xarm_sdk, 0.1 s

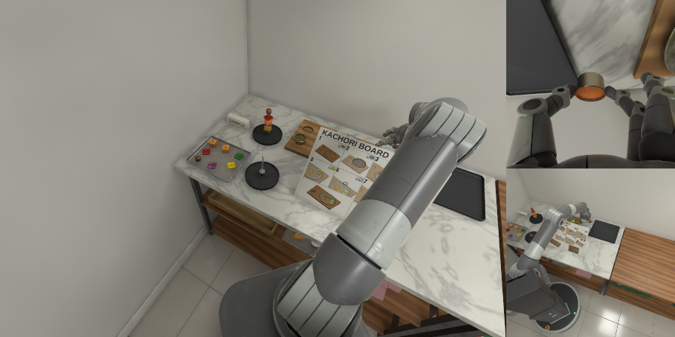R 513 -688 94, 22 -38 -90, 86 51 -1, 49, tips 0 -37 176, 30 95 176, 0 35 178, -30 95 176. Base. Camera 14 135 828, 61 -18 -77, -28 -96 0
arm.set_servo_cartesian([512.6, -688.5, 94.4, -179.6, 26.3, 120.7])
arm.set_gripper_position(274)
arm.move_thumb(0.0, -37.5, 175.8)
arm.move_index(30.3, 95.3, 176.3)
arm.move_middle(0.0, 34.8, 177.8)
arm.move_ring(-30.3, 95.0, 175.8)
base.move(0.0, 0.0, 0.0)

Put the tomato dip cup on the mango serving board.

arm.set_servo_cartesian([567.5, -655.5, 95.2, -180.4, 26.3, 123.3])
arm.set_gripper_position(192)
arm.move_thumb(0.0, -29.5, 174.4)
arm.move_index(30.3, 94.9, 176.6)
arm.move_middle(0.0, 23.0, 175.3)
arm.move_ring(-30.3, 94.9, 175.9)
base.move(0.2, 0.0, 0.0)
